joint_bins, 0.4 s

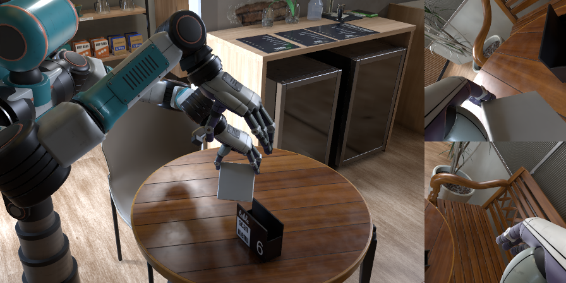R joints 113 37 -76 95 -107 93 -125, 601 -119 1124, 0 0 -100, 100 0 0, 93, tips 15 -10 122, 21 103 119, 4 105 123, -13 105 119, -28 101 98. L joints 64 43 -56 118 34 -101 56, 548 181 867, -2 19 -98, -100 -8 0, 93, tips 14 6 122, 24 -103 119, 6 -100 124, -8 -29 65, -17 -31 57. Torso joints 305. Camera 718 -816 1505, -21 85 -48, 97 23 0

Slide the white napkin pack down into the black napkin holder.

128 128 128 128 128 128 128 255 128 128 128 128 128 128 128 128 128 128 128 128 128 128 128 142 125 103 130 112 125 89 215 128 127 128 128 128 128 128 128 128 128 128 127 128 128 127 128
